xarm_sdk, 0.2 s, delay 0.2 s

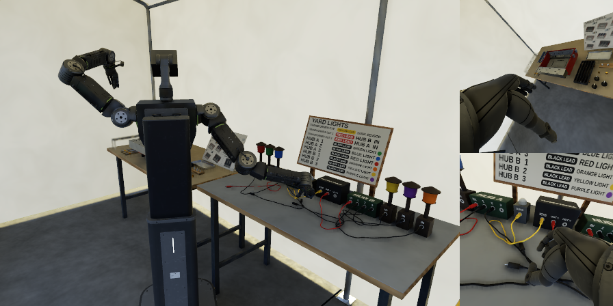R -38 -679 889, 48 20 -85, 39 -92 0, 15, tips 14 20 91, 14 59 91, 5 36 62, -8 34 56, -18 33 50. L 478 305 1435, 0 0 -100, -100 0 0, 81, tips 13 10 103, 18 -89 104, 3 -90 105, -11 -90 102, -24 -88 86. Base. Camera -1462 -54 1570, 95 -16 -28, -16 -99 0
right.set_servo_cartesian([-38.2, -679.3, 888.6, -179.8, -31.4, 22.7])
right.set_gripper_position(160)
right.move_thumb(13.5, 20.0, 90.7)
right.move_index(14.0, 59.0, 91.3)
right.move_middle(5.1, 36.5, 62.2)
right.move_ring(-8.3, 34.3, 55.5)
right.move_little(-17.5, 33.2, 49.7)
left.set_servo_cartesian([478.2, 304.6, 1435.2, 180.0, -0.1, -90.0])
left.set_gripper_position(850)
left.move_thumb(12.7, 10.4, 103.3)
left.move_index(17.7, -89.1, 104.2)
left.move_middle(3.3, -89.5, 105.2)
left.move_ring(-10.6, -90.1, 102.1)
left.move_little(-23.6, -87.9, 85.7)
base.move(0.0, 0.0, 0.0)

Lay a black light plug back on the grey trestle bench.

right.set_servo_cartesian([-46.4, -668.2, 880.4, -180.1, -32.0, 32.3])
right.set_gripper_position(162)
right.move_thumb(13.6, 20.0, 90.7)
right.move_index(13.9, 59.0, 91.2)
right.move_middle(5.1, 36.5, 62.3)
right.move_little(-17.3, 33.2, 49.7)
left.set_servo_cartesian([478.2, 304.4, 1435.2, 180.0, 0.0, -90.0])
base.move(0.1, -0.2, 0.0)
